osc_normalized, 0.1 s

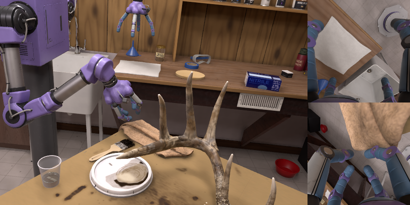R 540 -210 44, 45 33 -83, -88 30 -36, 41, tips 0 -30 179, 31 1 178, 0 31 179, -30 0 179. L 444 406 297, 0 0 -100, 0 -100 0, 195, tips 0 110 179, 110 0 179, 0 -110 179, -110 0 179. Camera 698 -1289 583, -5 91 -41, 99 10 9

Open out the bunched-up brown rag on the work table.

[0.000, 0.000, 0.000, 0.000, 0.000, 0.000, 0.59, 0.000, 0.000, 0.000, 0.000, 0.000, 0.000, 0.000, 0.000, 0.000, 0.000, 0.000, 0.000, 0.000, 0.000, 0.000, 0.000, 0.000, 0.000, -1.00, 0.000, 0.000, 0.000, 0.000, 0.000, 0.000, 0.000, 0.000, 0.000, 0.000, 0.000, 0.000]
